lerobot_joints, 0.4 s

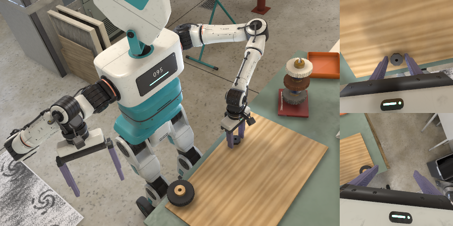R joints 144 81 -99 112 98 -116 54, 367 -443 340, 31 -14 -94, -42 -91 0, 128. L joints 100 33 -113 108 93 -71 72, 421 130 27, 0 0 -100, 0 -100 0, 60. Torso joints 381. Camera 982 -548 1166, -57 39 -72, 68 72 -15
{"right_j1.pos": 143.7, "right_j2.pos": 80.8, "right_j3.pos": -99.5, "right_j4.pos": 112.1, "right_j5.pos": 97.8, "right_j6.pos": -115.7, "right_j7.pos": 54.2, "right_grip.pos": 100, "left_j1.pos": 99.8, "left_j2.pos": 33.0, "left_j3.pos": -113.1, "left_j4.pos": 107.7, "left_j5.pos": 93.0, "left_j6.pos": -70.7, "left_j7.pos": 72.5, "left_grip.pos": 47, "t1.pos": 381.1}

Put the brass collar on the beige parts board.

{"right_j1.pos": 143.7, "right_j2.pos": 80.8, "right_j3.pos": -99.5, "right_j4.pos": 112.1, "right_j5.pos": 97.8, "right_j6.pos": -115.6, "right_j7.pos": 54.2, "right_grip.pos": 100, "left_j1.pos": 101.4, "left_j2.pos": 33.4, "left_j3.pos": -111.8, "left_j4.pos": 108.3, "left_j5.pos": 94.6, "left_j6.pos": -72.5, "left_j7.pos": 72.3, "left_grip.pos": 47, "t1.pos": 381.2}
